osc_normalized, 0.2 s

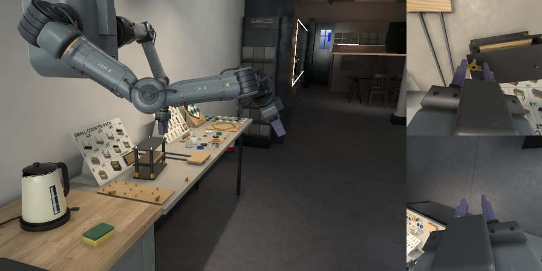R 706 45 415, 45 37 -81, 18 -93 -33, 33. L 90 686 203, 0 0 -100, -33 -94 0, 35. Base. Camera 631 -1096 690, -16 95 -26, 98 17 2

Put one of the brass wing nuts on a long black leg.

[0.000, 0.000, 0.000, 0.000, 0.000, 0.000, 0.29, -0.001, 0.000, -0.020, 0.011, -0.018, 0.014, 0.47, 0.000, 0.000, 0.000]
